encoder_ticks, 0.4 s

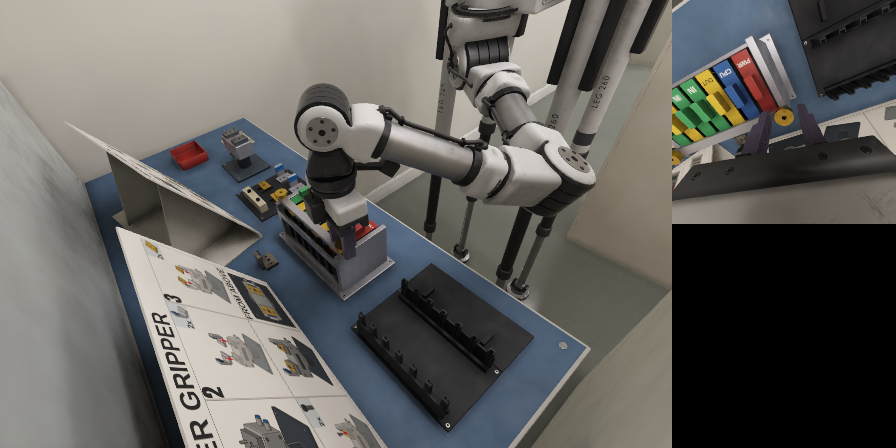R joints -58 78 65 102 -82 -116 -28, 728 103 131, -1 0 -100, 21 98 0, 38. Torso joints 631. Base. Camera 940 423 535, -39 -62 -68, -77 62 -12
1390,2934,2792,3206,1110,725,1735,38,631,0,0,2048

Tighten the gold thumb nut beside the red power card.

1390,2934,2792,3206,1110,725,1735,30,631,0,0,2048
